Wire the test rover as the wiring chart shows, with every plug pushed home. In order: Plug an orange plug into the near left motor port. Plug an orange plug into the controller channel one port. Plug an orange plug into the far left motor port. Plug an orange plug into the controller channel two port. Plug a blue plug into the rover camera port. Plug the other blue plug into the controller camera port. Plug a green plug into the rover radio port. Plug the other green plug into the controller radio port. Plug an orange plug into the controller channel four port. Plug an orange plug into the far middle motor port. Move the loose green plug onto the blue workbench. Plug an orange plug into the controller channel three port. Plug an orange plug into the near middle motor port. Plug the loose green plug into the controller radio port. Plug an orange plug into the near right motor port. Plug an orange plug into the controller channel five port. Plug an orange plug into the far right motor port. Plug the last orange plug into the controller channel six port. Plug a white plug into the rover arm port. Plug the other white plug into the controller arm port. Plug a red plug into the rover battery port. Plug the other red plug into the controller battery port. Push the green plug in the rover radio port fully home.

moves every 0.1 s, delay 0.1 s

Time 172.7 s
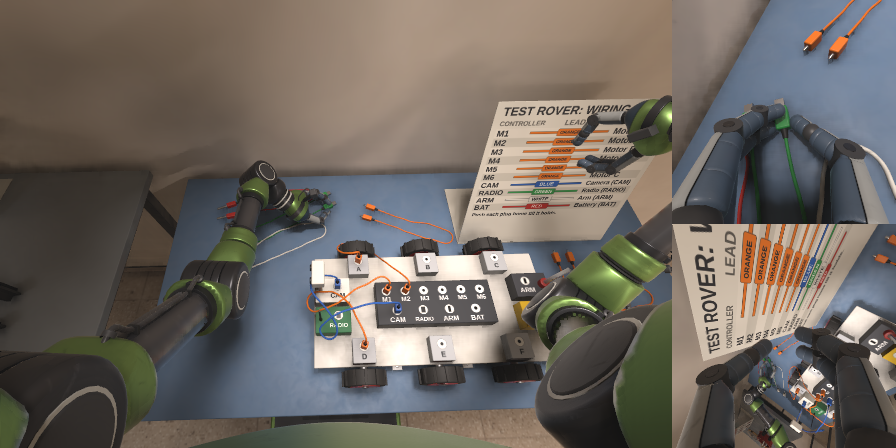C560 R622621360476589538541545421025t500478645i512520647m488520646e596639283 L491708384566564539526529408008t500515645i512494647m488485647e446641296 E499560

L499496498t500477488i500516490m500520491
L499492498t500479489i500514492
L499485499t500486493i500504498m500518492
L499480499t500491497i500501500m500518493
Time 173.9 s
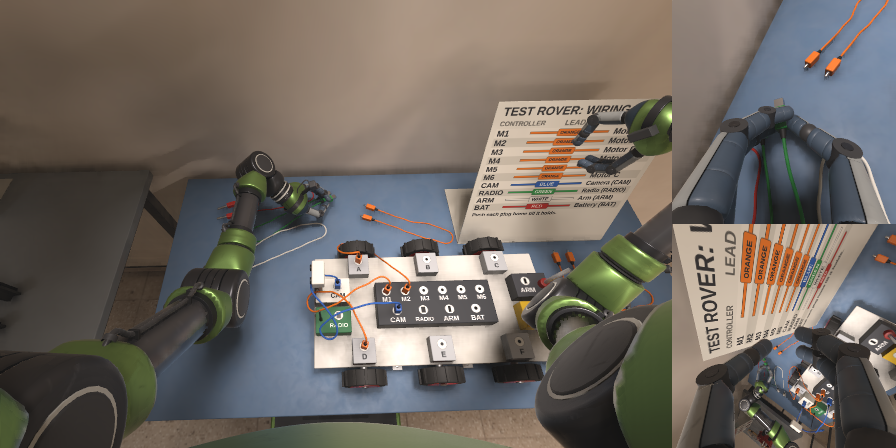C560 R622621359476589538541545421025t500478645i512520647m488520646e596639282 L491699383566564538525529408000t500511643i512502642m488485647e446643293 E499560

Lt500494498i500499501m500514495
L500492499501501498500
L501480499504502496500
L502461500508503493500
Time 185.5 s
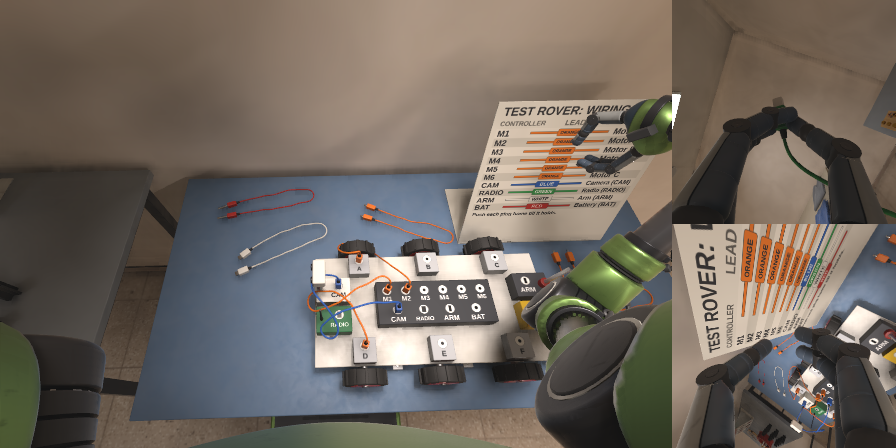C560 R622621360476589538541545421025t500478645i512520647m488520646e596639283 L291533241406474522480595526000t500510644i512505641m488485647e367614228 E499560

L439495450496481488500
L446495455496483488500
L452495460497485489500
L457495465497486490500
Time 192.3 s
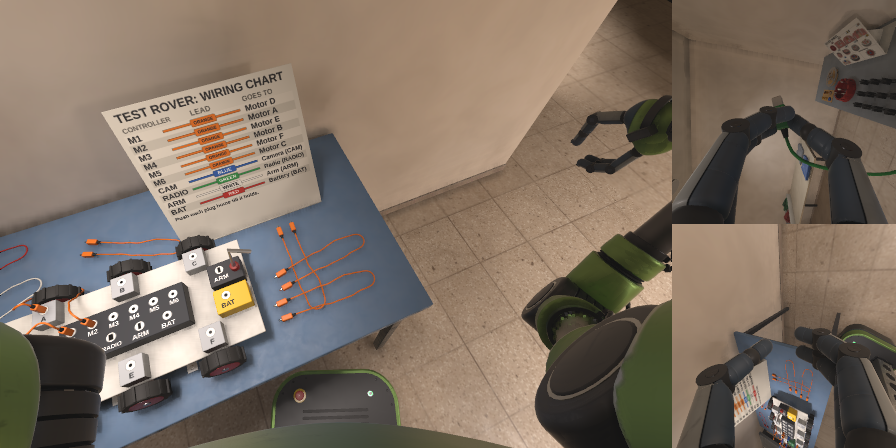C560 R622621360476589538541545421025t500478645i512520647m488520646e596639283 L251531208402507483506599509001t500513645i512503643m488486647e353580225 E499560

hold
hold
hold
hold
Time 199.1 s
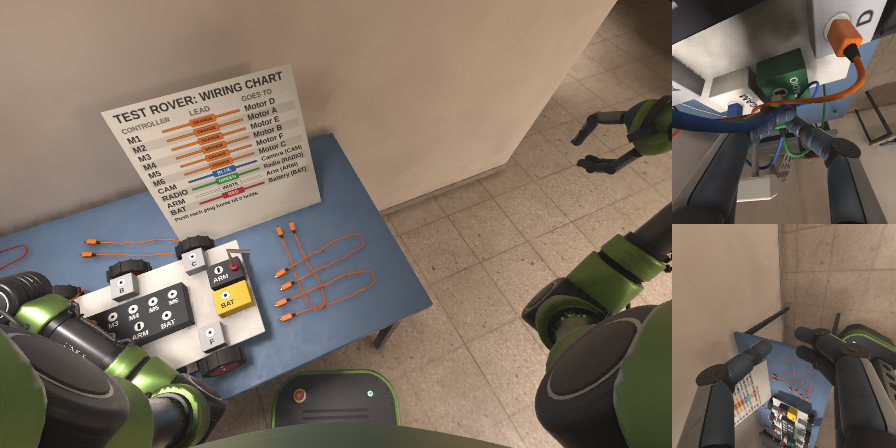C560 R622621360476589538541545421025t500478645i512520647m488520646e596639283 L335673264442580484504483402000t500510644i512503643m488484648e437657248 E499560

Lt500484492i500505497m500520491
L500500499499501503500t500489495i500502499m500517494
L502500498497504508500t500491496i500501500m500515494
L504500497496506514500
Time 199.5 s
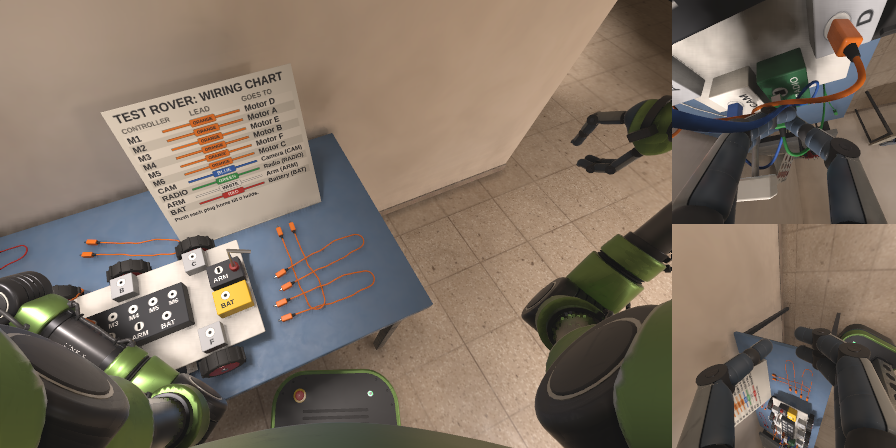C560 R622621360476589538541545421025t500478645i512520647m488520646e596639283 L335673264441579484504482402000t500510644i512504642m488484648e438657247 E499560

L505501496494507517500
L505500497495507516500t500488494i500503498m500517493
L503500498t500485493i500504498m500519492
Lt500484492i500505497m500520492
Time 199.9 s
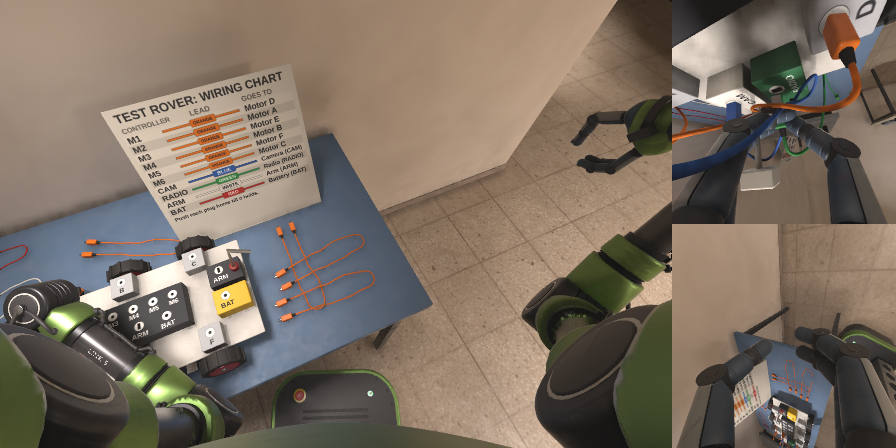C560 R622621360476589538541545421025t500478645i512520647m488520646e596639283 L336673264429568484500477403000t500510644i512503643m488484648e445657242 E499560

L499500499500501502500t500489495i500501499m500517493
Lt500491496i500500501m500515494
hold
L500500499i500501500
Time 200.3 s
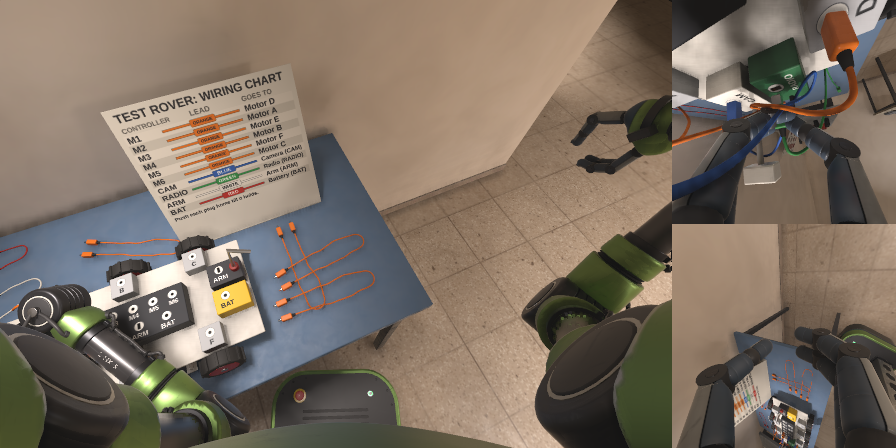C560 R622621360476589538541545421025t500478645i512520647m488520646e596639283 L336673264425564485499476403000t500510644i512503643m488484648e448657241 E499560

Lt500488494i500503498m500517493
Lt500485493i500505497m500520492
Lt500484492
Lt500487494i500503499m500519493
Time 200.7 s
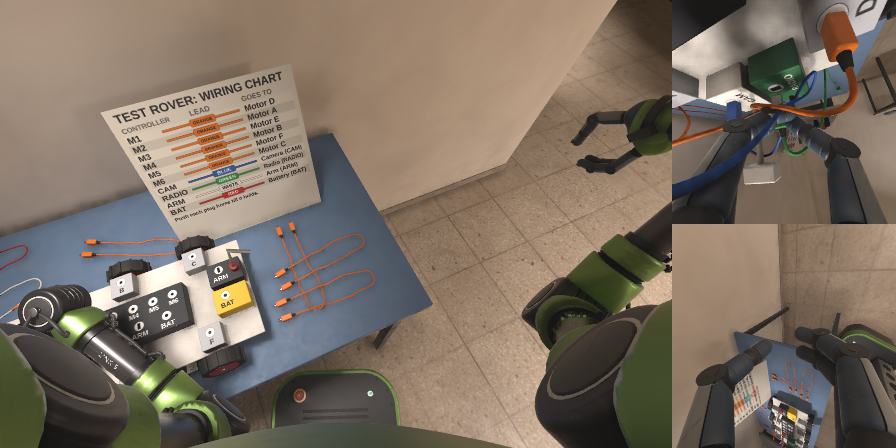C560 R622621360476589538541545421025t500478645i512520647m488520646e596639283 L336673264425564485499476403000t500510644i512504642m488484648e448657241 E499560

L499502499499499501500t500491496i500500501m500515494
L499504500499499502500
L498506500499498503500t500489495i500501499m500516493
L499507500t500487494i500503498m500519493
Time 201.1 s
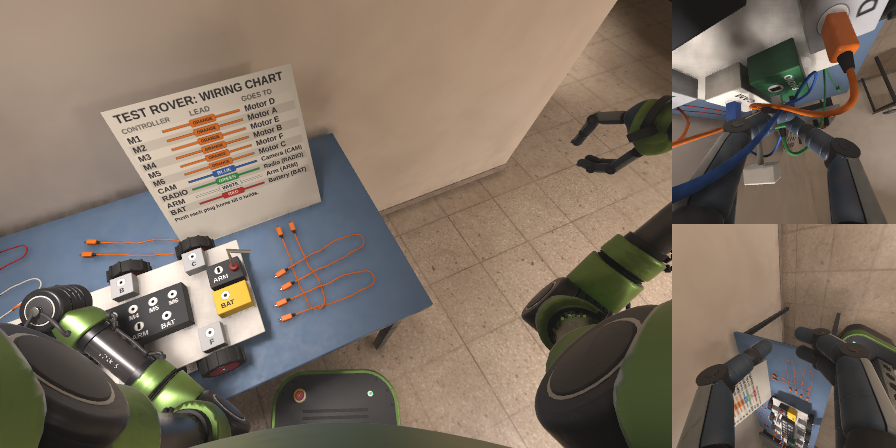C560 R622621360476589538541545421025t500478645i512520647m488520646e596639283 L336674264424563484500476403000t500510644i512504643m488484648e448657241 E499560

L499508499499499502500t500484492i500505497m500521492
L499508499
L499508499t500489495i500501499m500517493
L499508499t500491496i500500501m500515494
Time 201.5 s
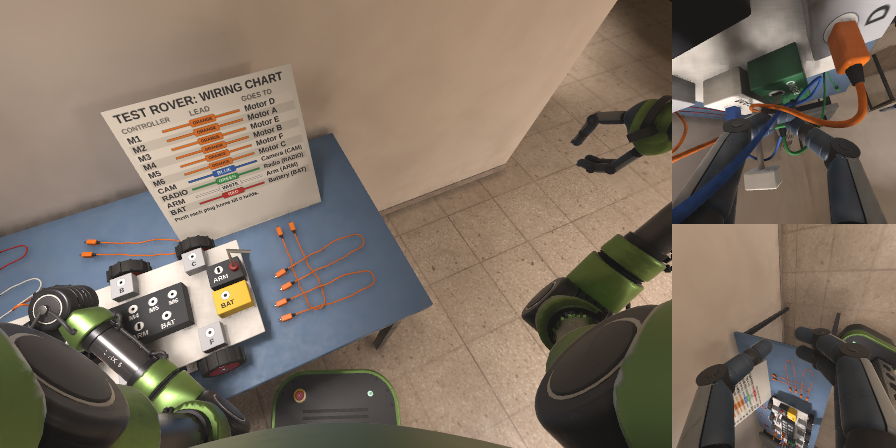C560 R622621360476589538541545421025t500478645i512520647m488520646e596639283 L336676264423562483502475403000t500509644i512504642m488484648e448657241 E499560

L499509499
L499510499t500488495i500502499m500518493
L499510499t500485493i500504498m500520492
L499510499t500483491i500506496m500521491
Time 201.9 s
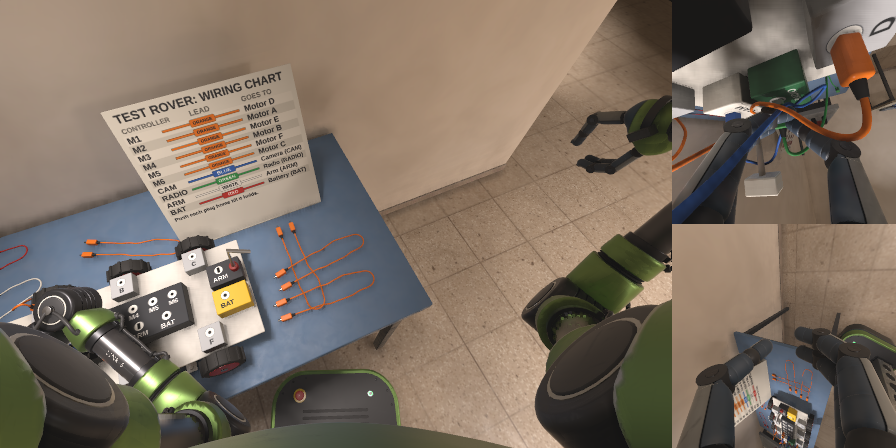C560 R622621360476589539541545421025t500478645i512520647m488520646e595639283 L335678264423561482502475403000t500510644i512504642m488484648e447657241 E499560

L499510499t500480490i500507496m500523490
L498511499t500478488i500509495m500525489
L498509499t500478487i500510494m500526488
hold
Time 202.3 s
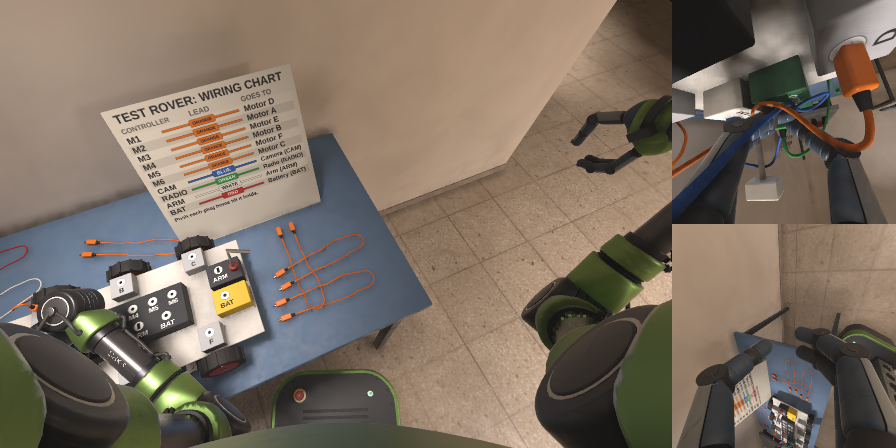C560 R622621360476589539541545421025t500478645i512520647m488520646e595639283 L335679264423561483502475403000t500509643i512505642m488484648e447657241 E499560

hold
L498503499
L498500499t500478488i500508495
L498499499t500486493i500500499m500519492
Lt500500499i500486503m500506496
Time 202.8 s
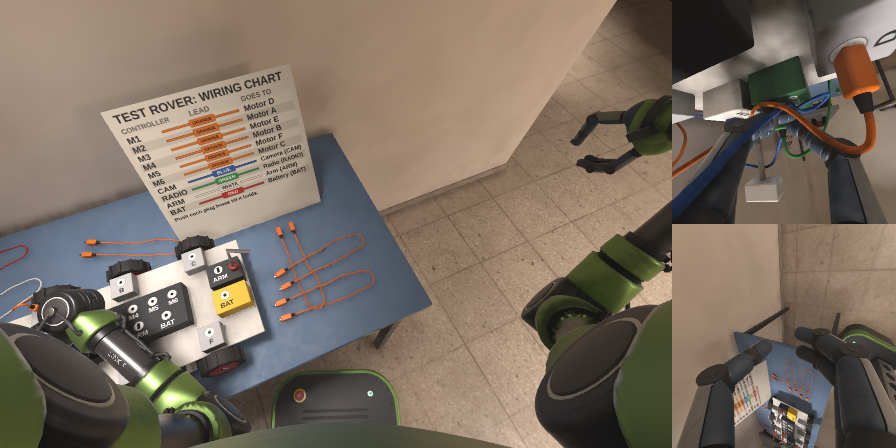C560 R622621360476589538541545421025t500478645i512520647m488520646e595639283 L335679264423561483502475403000t500509643i512506641m488484648e447657241 E499560

Lt500511502i500479504m500497498
L499500499t500512503i500476505m500496499
Lt500513503i500473506m500496499
Lt500506501i500473506
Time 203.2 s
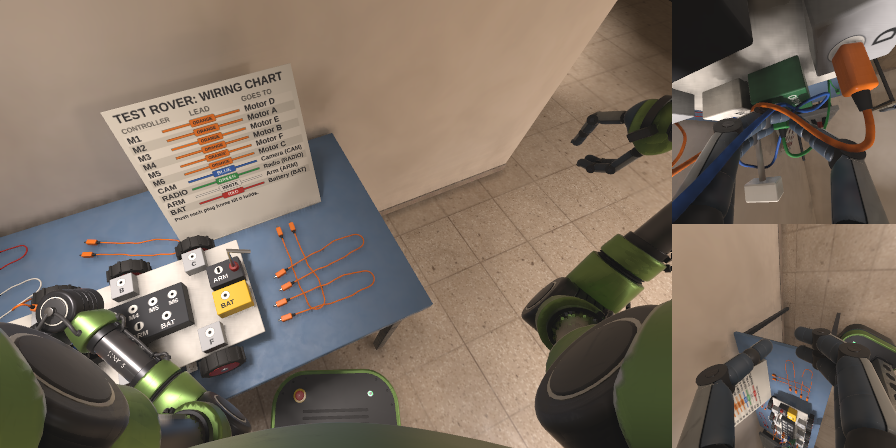C560 R622621360476589538541545421025t500478645i512520647m488520646e596639283 L336679264423562482502475403016t500519645i512491643m488480647e448657241 E499560

Lt500501500i500482503m500499500
Li500486502
L501498500m500501501
L504493500i500491502m500501500
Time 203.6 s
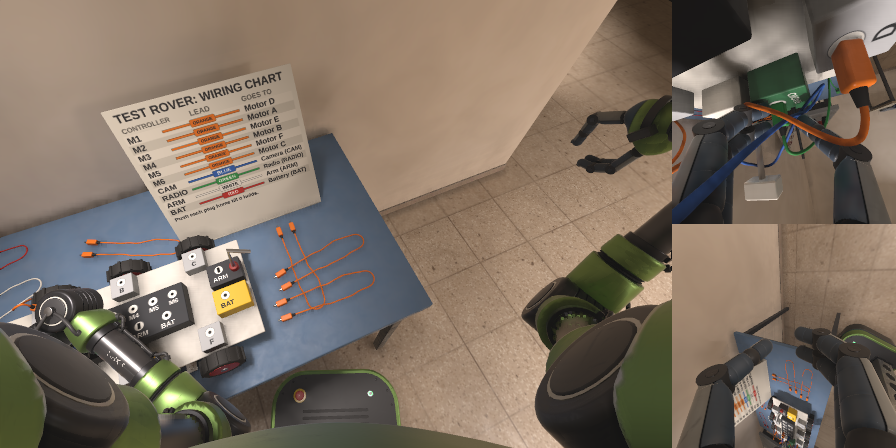C560 R622621360476589539541545421025t500478645i512520647m488520646e596639283 L335678264423561482502475403027t500522646i512477646m488479646e448657241 E499560

L510483502i500493502
L516472503t500506500i500491501m500494500
L522455503t500513500i500488499m500487500
L522443502502500502500t500512500i500496499
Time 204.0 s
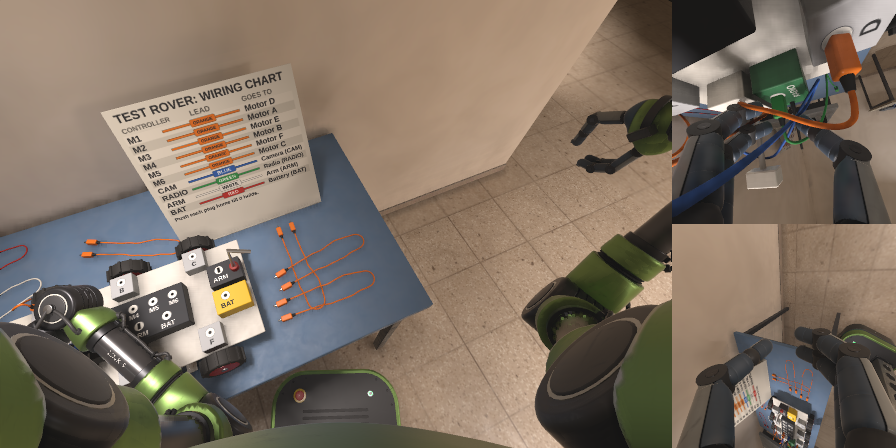C560 R622621360476589538541545421025t500478645i512520647m488520646e596639283 L339673265423562483502475403035t500524646i512467648m488478647e450657239 E499560

L511442500507500509500i500502499
L496450498512500516500
L481465496513500518500
L474477496512500516500
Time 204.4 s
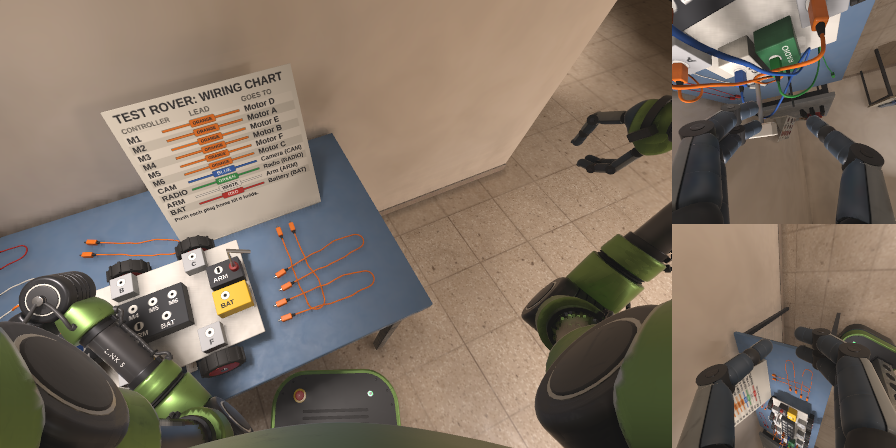C560 R622621360476589538541545421025t500478645i512520647m488520646e596639283 L342655265417555487504483402051t500534646i512465647m488467647e450656238 E499560

L479488497508500511500
L488494498i500501500
hold
hold
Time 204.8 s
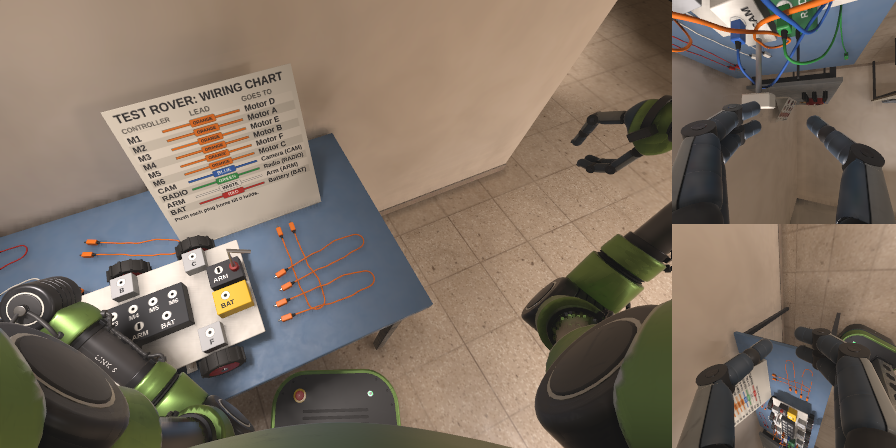C560 R622621360476589538541545421025t500478645i512520647m488520646e596639283 L336651265411546492505492400050t500534646i512466647m488467647e450657239 E499560

hold
hold
L499501499 B498503504
B493511516
B485523532
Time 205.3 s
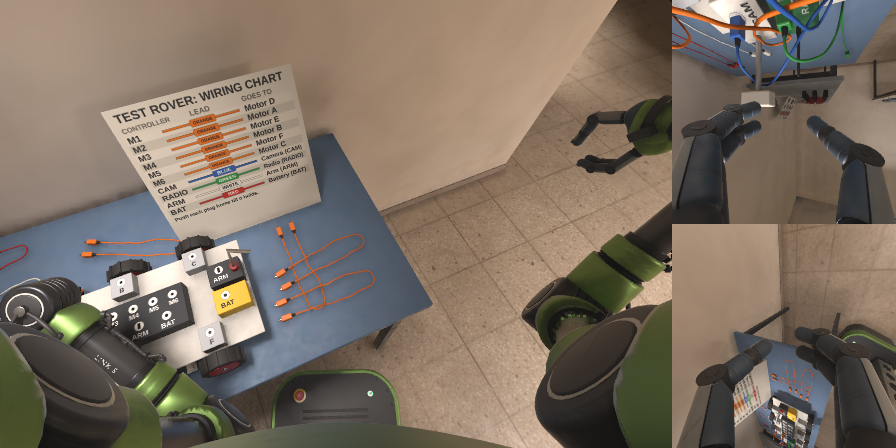C560 R622621360476589538541545421025t500478645i512520647m488520646e595639283 L336650264411545492505492400050t500534646i512467647m488467647e450657239 E499560

B477534549
B470542561
B465548569
B464550572
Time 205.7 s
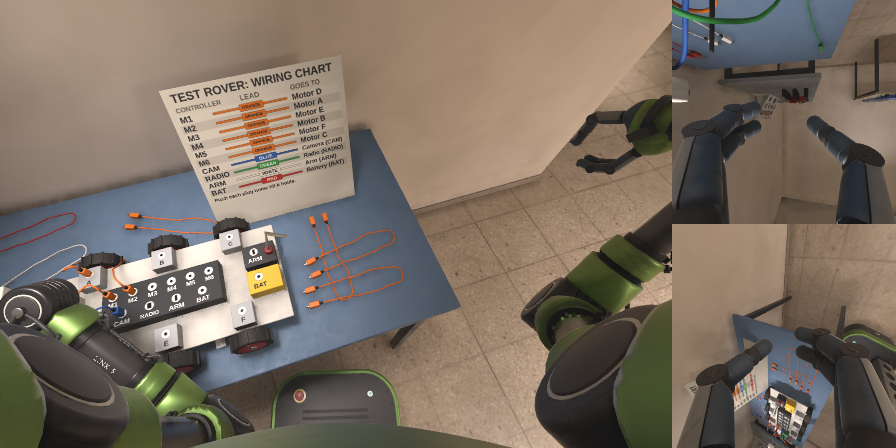C560 R621621359476589538542545421025t500478645i512520647m488520646e591639282 L335651264411545492505492400050t500534646i512467647m488467647e446657235 E498560

B466548570
B470542563
B475534551
B483523535
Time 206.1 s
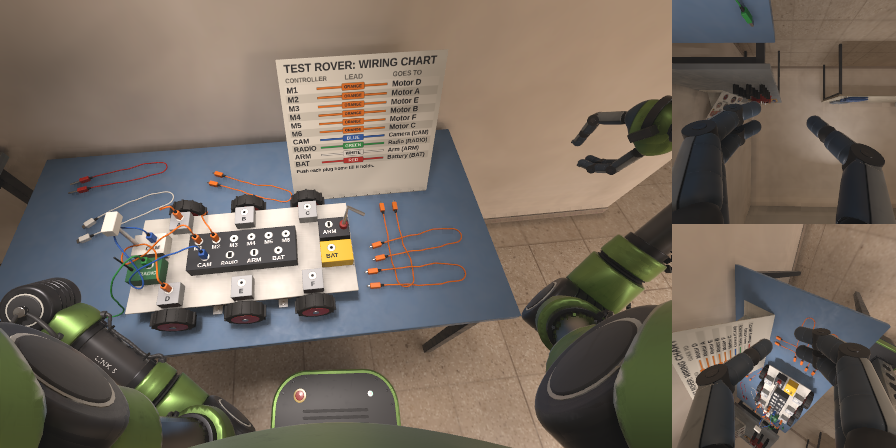C560 R623620360476589539542545421025t500478645i512520647m488520646e598639283 L337651265411545492505492400050t500534646i512467647m488467647e452657239 E499560

B492511518
hold
hold
hold
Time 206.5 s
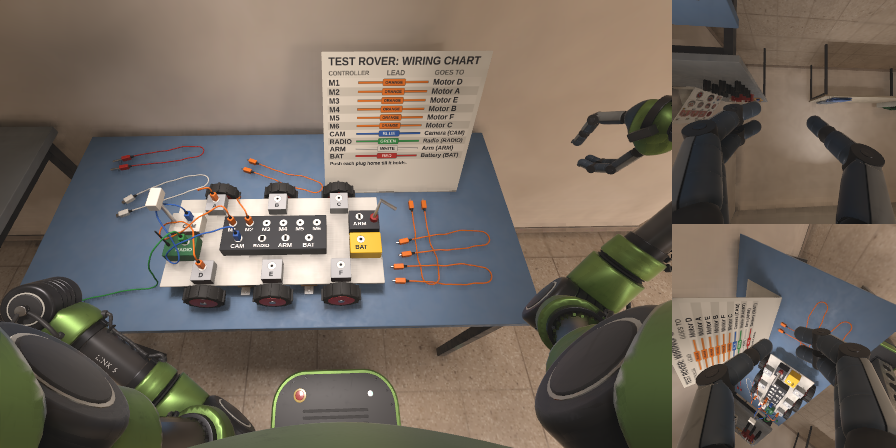C560 R623620360476589539542545421025t500478645i512520647m488520646e598639284 L337651265411545492505492400050t500534646i512467647m488467647e452657240 E499560

hold
hold
hold
hold
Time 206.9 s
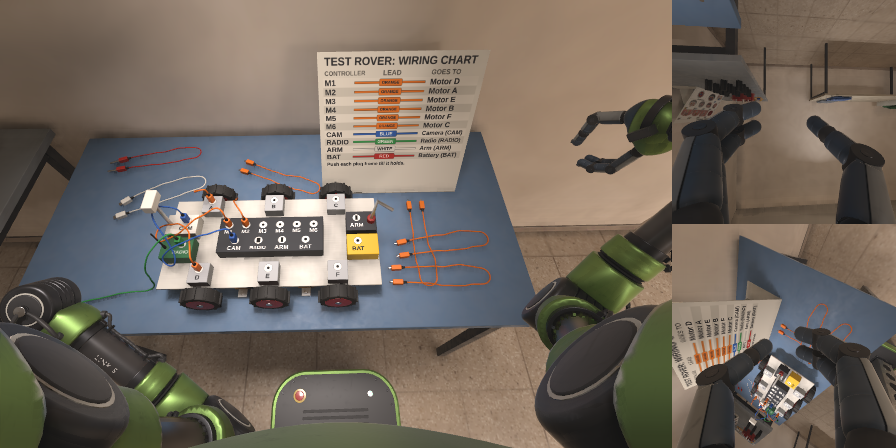C560 R622621360476589539541545421025t500478645i512520647m488520646e596639283 L336650264411545492505492400050t500534646i512467647m488467647e450657239 E499560

hold
hold
hold
hold
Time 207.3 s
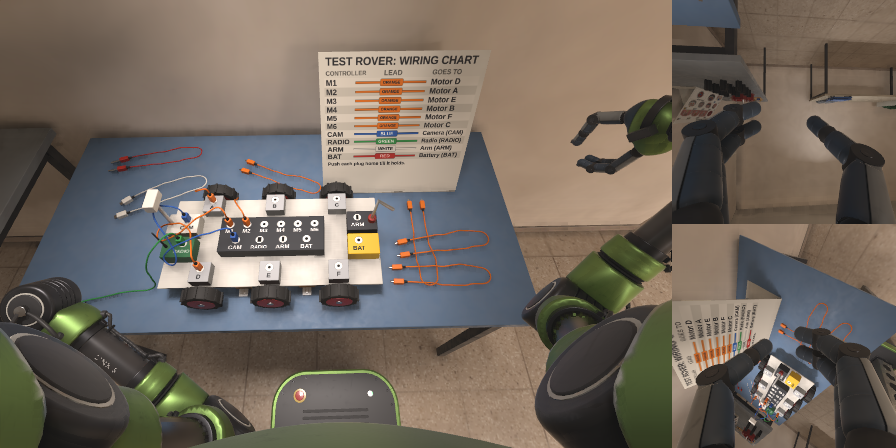C560 R622621360476589538541545421025t500478645i512520647m488520646e596639283 L336650264411545492505492400050t500534646i512467647m488467647e450657239 E499560

hold
L495508507504497500500
L490515517509494501500
L485523527517489502500
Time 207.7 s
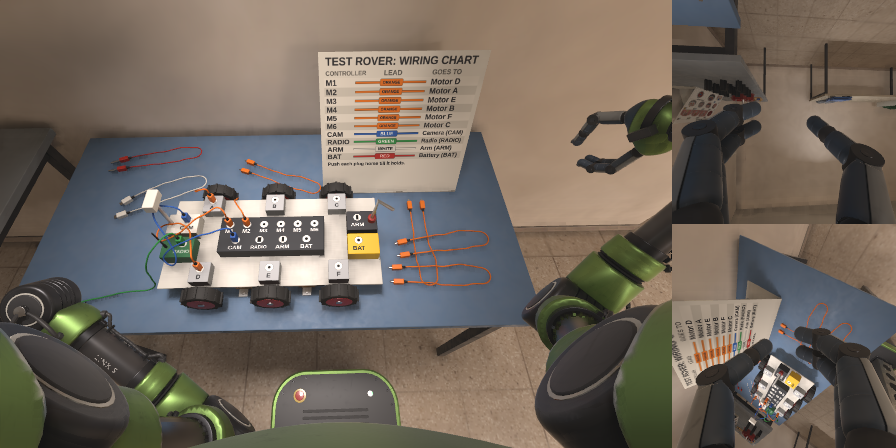C560 R622621360476589539541545421025t500478645i512520647m488520646e596639283 L336651265411545492506493400050t500534646i512467647m488467647e450657239 E499560

L483526533523484503500
L483527533528481504500
L485524530531479504500
L487521525532478504500
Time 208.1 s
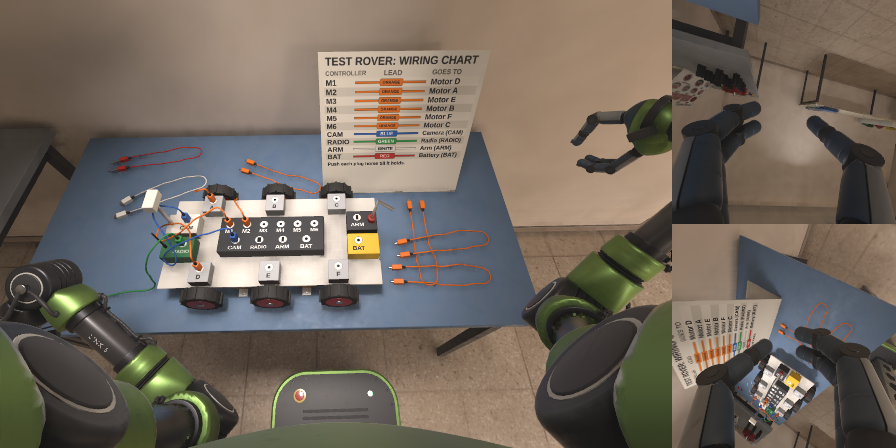C560 R622621360476589538541545421025t500478645i512520647m488520646e596639283 L330660276411544487523519405050t500534646i512467647m488467647e438657248 E499560

L489518522533478504500
L490516520533478504500
L491514519534478504500
L491513517534478504500
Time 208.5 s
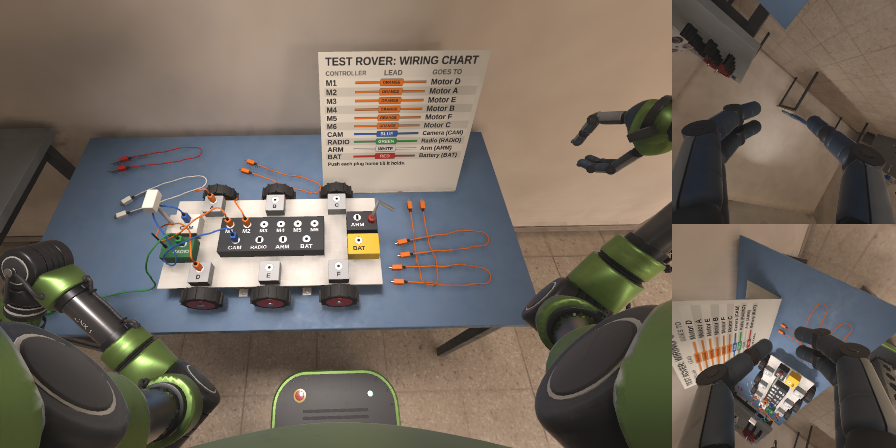C560 R622621360476589538541545421025t500478645i512520647m488520646e596639283 L327666283413545482543552426050t500534646i512467647m488467647e431656254 E499560

L492512516533478504500
L492512514533478504500
L492511514533477504500
L492511514534477505500
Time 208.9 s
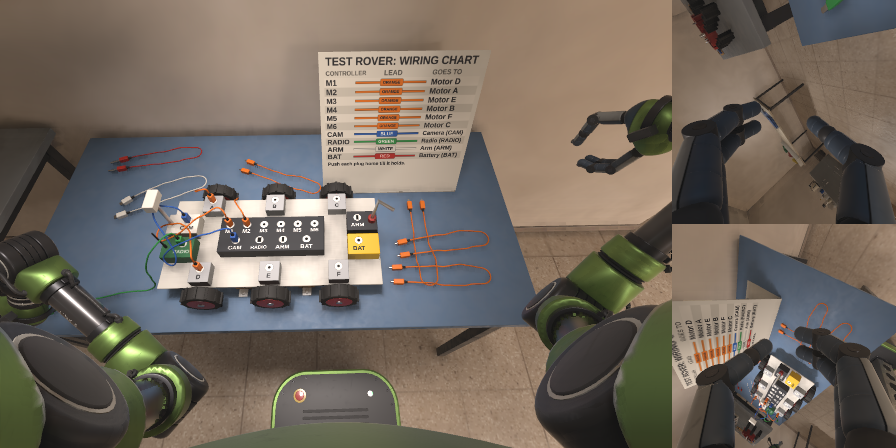C560 R622621360476589538541545421025t500478645i512520647m488520646e596639283 L324670289415548477553576462050t500534646i512467647m488467647e426654257 E499560

L493511514533478505500
L493511514533478505500
L493510513533478505500
L493510513534478504500
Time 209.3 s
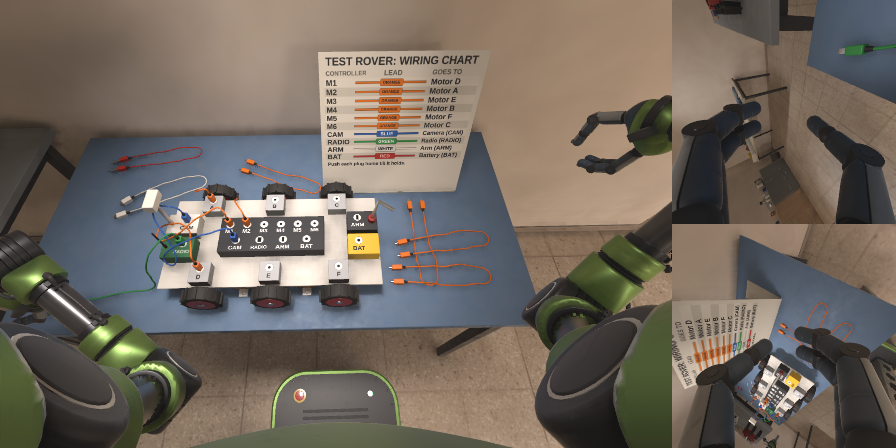C560 R622621360476589538541545421025t500478645i512520647m488520646e596639283 L322673293418552475553585501050t500534646i512467647m488467647e425654257 E499560

L493511513534478504500
L493513514534478505500
L493514514533478505500
L493515514533478505500
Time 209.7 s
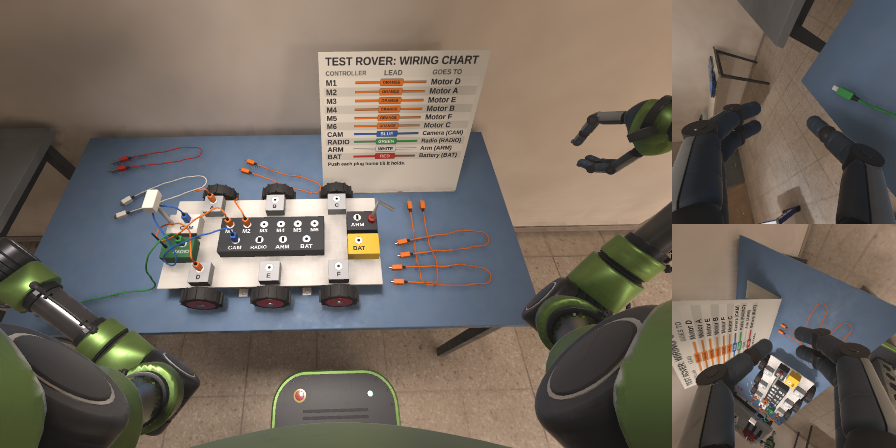C560 R622621360476589538541545421025t500478645i512520647m488520646e596639283 L320677298422557475543578544050t500534646i512467647m488467647e424654257 E499560

L492516514533478505500
L492519514533478505500
L493522513533479505500
L494526511529482505500
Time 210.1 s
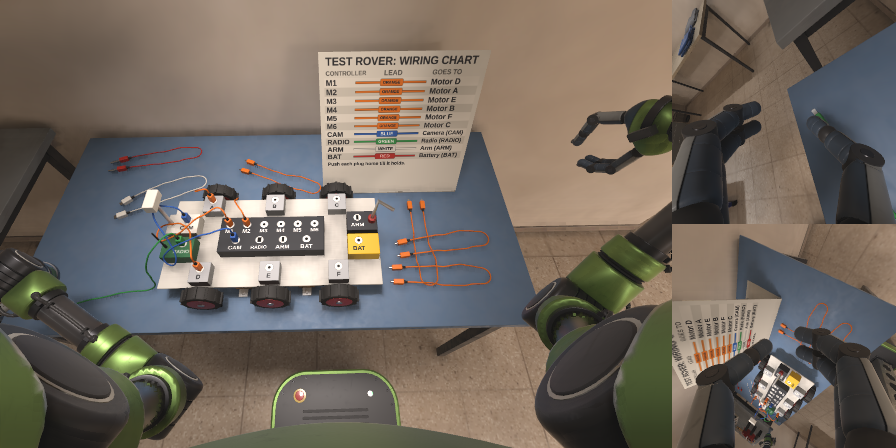C560 R622621360476589538541545421025t500478645i512520647m488520646e596639283 L317683304425563478521554582050t500534646i512467647m488467647e426655255 E499560

L495529509524485504500
L496526506515491503500
L498520503
L499512501
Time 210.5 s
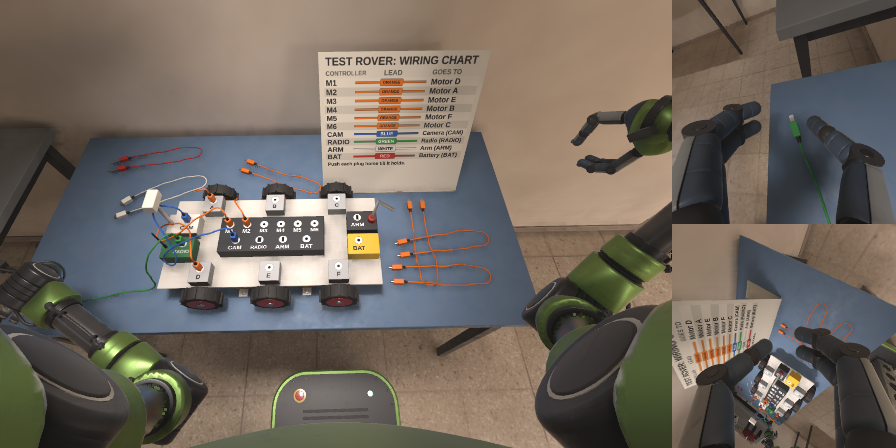C560 R622621360476589538541545421025t500478645i512520647m488520646e596639283 L316692307426565482505532595050t500534646i512467647m488467647e428655253 E499560

L500506500
L500503499500500500500
hold
L500500499
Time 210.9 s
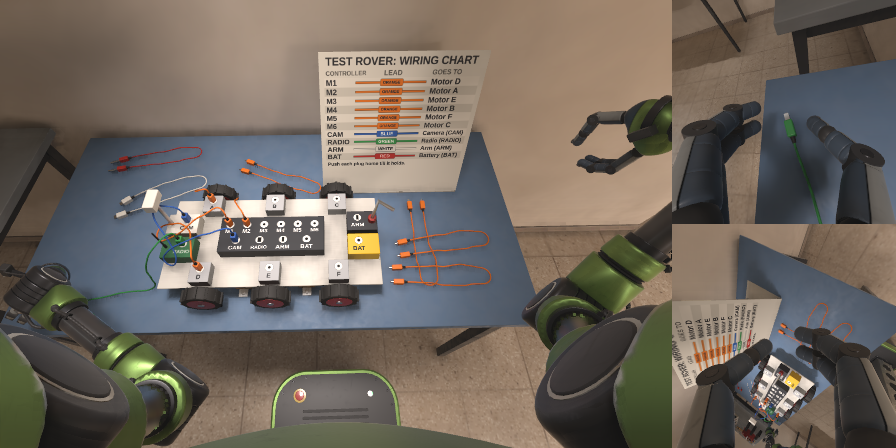C560 R622621360476589538541545421025t500478645i512520647m488520646e596639283 L316694307426565482504531595050t500534646i512467647m488467647e429655253 E499560

hold
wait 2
L500506499t500496500i500505500m500504500
L499513499500499500500t500488500i500513500m500512500
L499521499t500488500m500512500
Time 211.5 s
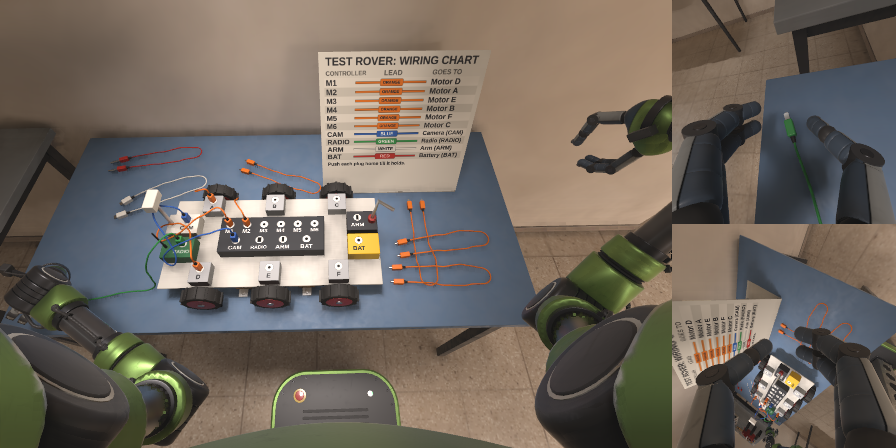C560 R622621360476589538541545421025t500478645i512520647m488520646e596639283 L316694307426565482504531595049t500534646i512467647m488468647e428655253 E499560

L499525499t500497499i500503499m500503499
L500526499500499500500t500488496i500510497m500509497
L500524499t500497499i500503499m500502499
L500518499t500487496i500511497m500510498
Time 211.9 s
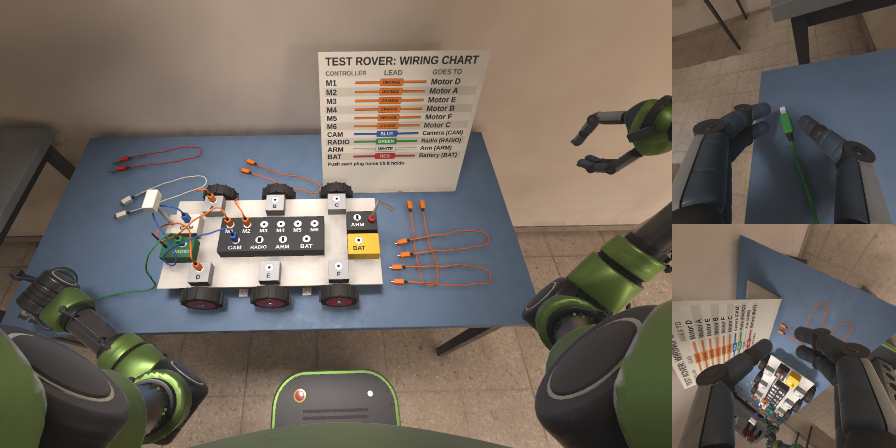C560 R622621360476589538541545421025t500478645i512520647m488520646e596639283 L315702307426565481503531595029t500524645i512478646m488477646e428655254 E499560

L500513499t500482493i500515495m500515496
L500508499t500502501i500499501m500499501
L500505499t500509504i500493503m500495503
Lt500514506i500490504m500493503
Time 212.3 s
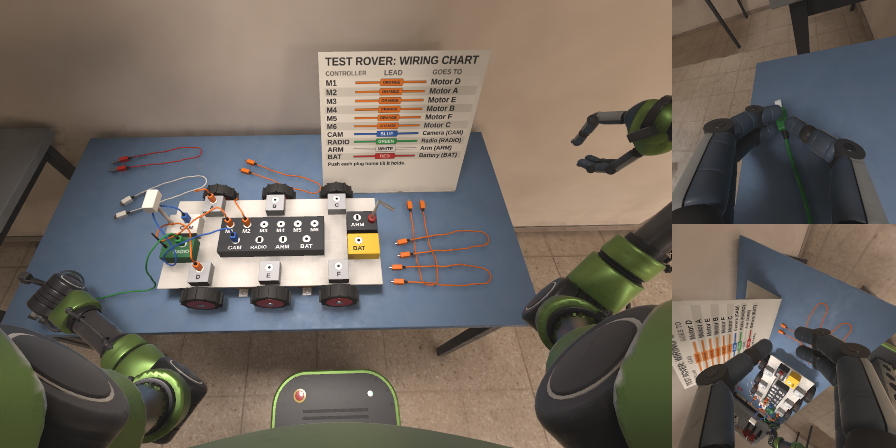C560 R622621360476589538541545421025t500478645i512520647m488520646e596639283 L315707307426564481502531595009t500512642i512488644m488485645e428655254 E499560

Lt500507503
L499500499t500502501m500499500
Lt500497500i500504500m500505500
Lt500495500i500505500
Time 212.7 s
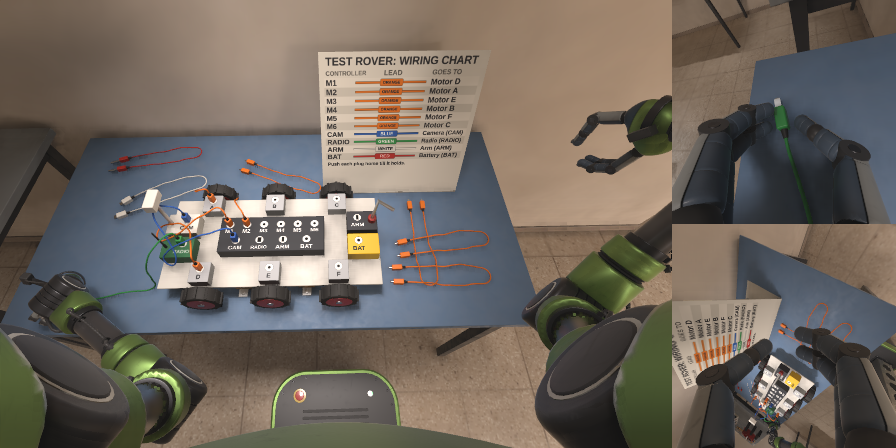C560 R622621360476589538541545421025t500478645i512520647m488520646e596639283 L315708307426565481503531595023t500520645i512481647m488480647e428655254 E499560

Li500505500m500505500
Lt500495500i500505500m500506500
Lt500495500i500505500m500506500
Lt500495500i500505500m500506500
